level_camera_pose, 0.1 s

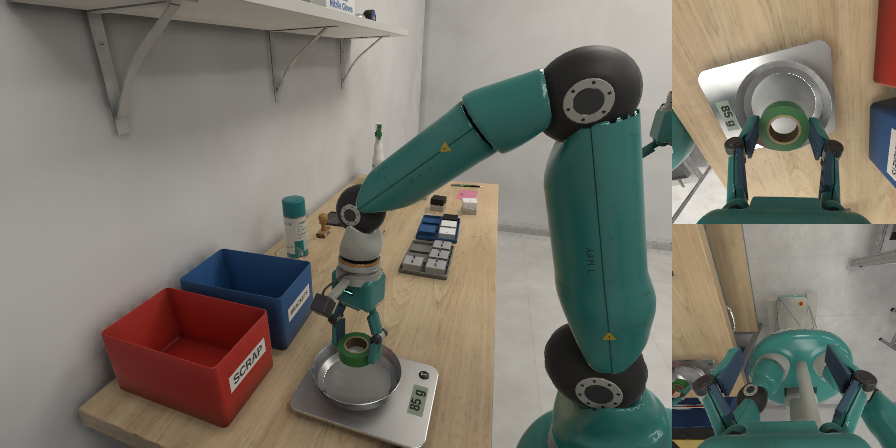R 548 220 608, 0 100 0, 93 0 -37, 96. L 19 427 488, -5 100 -7, -80 0 61, 59. Camera 522, -1 39 92, 100 3 0
R637555402500600500593500463096 L505607372495600493420500561059

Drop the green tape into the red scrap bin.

L504604372495600493422500562046
